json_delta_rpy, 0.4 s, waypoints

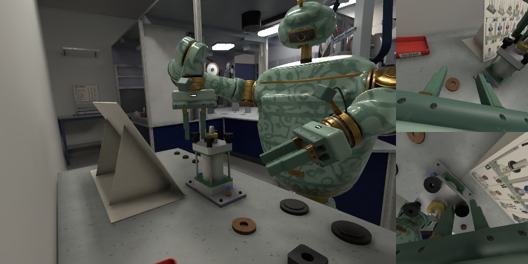R 527 -118 1014, 1 0 -100, 76 -65 0, 31. L 532 111 985, 60 -67 -44, -74 -67 0, 57. Base. Camera 893 317 1125, -64 -74 -18, -75 66 -5

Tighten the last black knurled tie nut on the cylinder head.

{"right": {"position": {"x": 0.0, "y": -0.4, "z": -0.2}, "rotation": {"roll": -0.5, "pitch": 0.0, "yaw": 56.8}}, "left": {"position": {"x": -0.1, "y": -0.8, "z": -0.7}}, "base": {"forward": -0.2, "left": 0.1, "turn_left": 0.0}}
